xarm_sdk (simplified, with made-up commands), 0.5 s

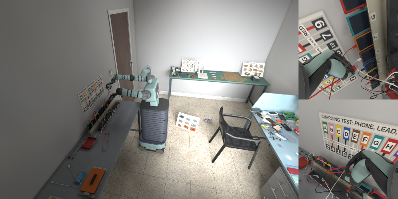R 557 227 1187, -9 58 -81, 99 11 -3, 0, tips 14 32 90, 16 44 91, 5 38 54. L 566 196 1011, 13 90 -41, -99 15 1, 2, tips 14 -31 104, 16 -47 105, 5 -45 106. Base. Camera -342 1748 2147, 19 -81 -55, -98 -22 -1
right.set_servo_cartesian([556.8, 227.5, 1186.9, -178.1, -36.1, 95.4])
right.set_gripper_position(0)
right.move_thumb(14.2, 31.5, 89.9)
right.move_index(16.1, 43.5, 90.9)
right.move_middle(5.4, 37.8, 54.2)
left.set_servo_cartesian([565.8, 195.9, 1011.1, 179.1, 65.8, -99.4])
left.set_gripper_position(20)
left.move_thumb(13.8, -31.5, 103.9)
left.move_index(15.7, -46.9, 105.0)
left.move_middle(5.0, -45.1, 105.5)
base.move(0.0, 0.0, 0.0)

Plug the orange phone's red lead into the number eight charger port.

right.set_servo_cartesian([580.6, 158.7, 1117.5, -177.9, -36.1, 95.4])
right.set_gripper_position(4)
right.move_thumb(15.4, 35.6, 88.1)
right.move_index(16.8, 40.0, 89.0)
left.set_servo_cartesian([580.7, 128.6, 956.7, 171.4, 66.1, -102.9])
left.set_gripper_position(0)
left.move_thumb(16.0, -53.7, 93.5)
left.move_index(16.4, -32.0, 98.6)
left.move_middle(3.7, -36.2, 101.0)
base.move(0.0, -0.1, 0.0)
